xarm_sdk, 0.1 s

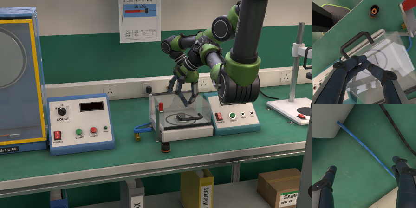R 568 -399 95, 0 0 -100, 100 0 0, 126, tips 0 -75 146, 12 74 147, -12 74 147. L 417 -117 155, 1 -1 -100, 100 8 0, 0, tips 0 3 144, 12 -2 145, -12 -2 145. Camera -148 1103 636, 47 -81 -34, -87 -50 0
right.set_servo_cartesian([567.8, -399.5, 95.4, -179.9, 0.0, 90.0])
right.set_gripper_position(850)
right.move_thumb(0.0, -74.8, 145.6)
right.move_index(11.5, 73.6, 146.7)
right.move_middle(-11.5, 73.6, 146.7)
left.set_servo_cartesian([417.3, -117.3, 155.3, 179.7, 0.3, 94.8])
left.set_gripper_position(0)
left.move_thumb(0.0, 3.2, 143.8)
left.move_index(11.5, -2.1, 145.4)
left.move_middle(-11.5, -2.4, 145.5)

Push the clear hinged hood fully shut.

right.set_servo_cartesian([568.6, -399.7, 94.8, -179.9, 0.0, 90.0])
left.set_servo_cartesian([419.0, -113.5, 158.6, 179.9, 0.2, 94.8])
left.move_thumb(0.0, -4.8, 139.8)
left.move_index(11.5, 2.9, 142.4)
left.move_middle(-11.5, 2.6, 142.5)
